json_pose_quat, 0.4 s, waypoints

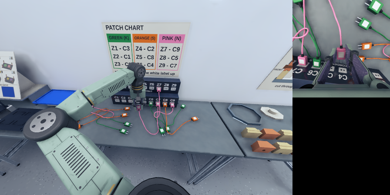R 652 206 921, 0 0 -100, -41 91 0, 24. Base. Camera 238 26 1360, 75 23 -62, 30 -95 0
{"arm": {"position": [0.652, 0.206, 0.921], "rotation": [0.000, -0.209, 0.978, 0.001], "gripper": 0.024}, "base": [0.000, 0.000, 0.000]}

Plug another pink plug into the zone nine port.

{"arm": {"position": [0.688, 0.135, 1.012], "rotation": [0.001, -0.155, 0.988, 0.000], "gripper": 0.000}}
